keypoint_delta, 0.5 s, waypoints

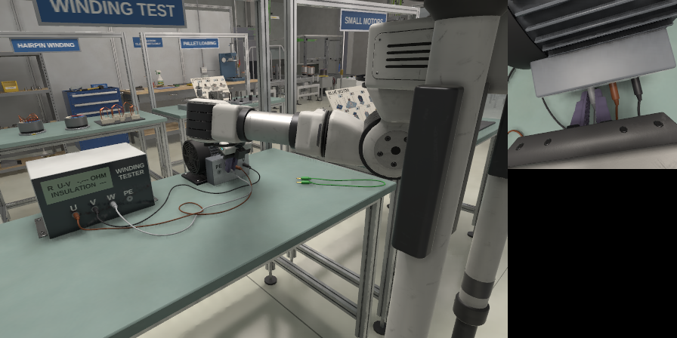R -106 382 1071, -26 91 33, 78 0 62, 11. Base. Camera 442, -2 34 94, 100 5 0

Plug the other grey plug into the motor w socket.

R500500501490500490512500507 B500500500
